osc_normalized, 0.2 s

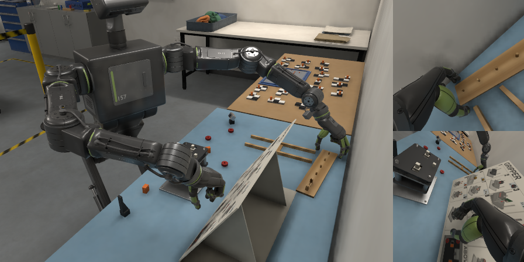R 575 -47 103, 0 0 -100, -10 99 0, 31, tips 15 24 125, 24 70 125, 6 69 125, -10 40 66, -21 39 59. L 598 568 20, 0 0 -100, -96 -27 0, 72, tips 15 -4 124, 24 -90 126, 6 -90 125, -10 -40 66, -21 -40 59. Base. Camera 1053 -429 673, -69 52 -50, 61 79 -2

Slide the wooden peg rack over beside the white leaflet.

[0.000, 0.000, 0.000, 0.000, 0.000, 0.000, 0.36, 0.000, 0.000, 0.000, 0.000, 0.000, 0.000, 0.000, 0.000, 0.000, 0.000, 0.000, 0.000, 0.000, 0.000, 0.000, 0.003, -0.002, -0.030, 0.000, 0.000, 0.000, -0.50, 0.000, 0.000, 0.000, 0.000, 0.000, 0.000, 0.000, 0.000, 0.000, 0.000, 0.000, 0.000, 0.000, 0.000, 0.000, 0.000, 0.000, 0.000]
